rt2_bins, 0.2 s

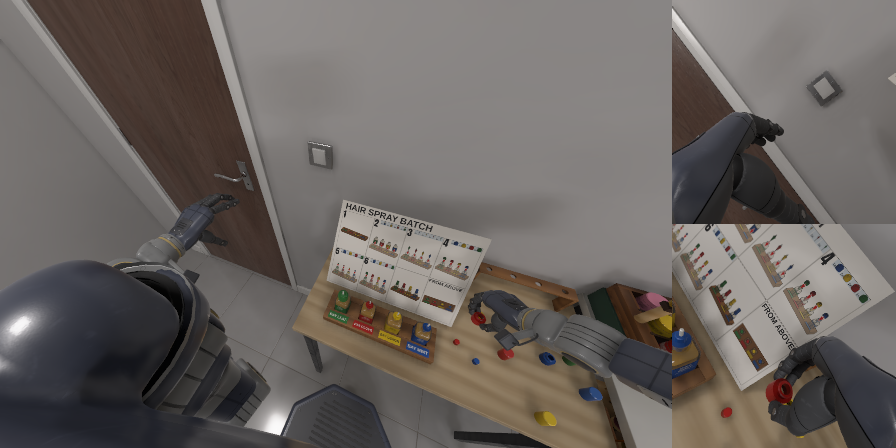R 445 -234 131, 0 0 -100, 87 49 0, 22, tips 15 29 124, 24 66 125, 6 67 125, -10 43 56, -22 42 51. L 365 452 293, 71 1 -71, -71 -1 -71, 96, tips 15 12 123, 21 -106 124, 4 -106 125, -13 -107 122, -28 -104 102. Base. Camera 105 30 732, 62 26 -74, 39 -92 0

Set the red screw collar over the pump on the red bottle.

0 117 157 135 127 129 156 234 128 128 128 128 128 128 128 128 128 128 128 128 128 128 128 128 128 128 128 128 128 0 128 128 128 128 128 128 128 128 128 128 128 128 128 128 128 128 128 128
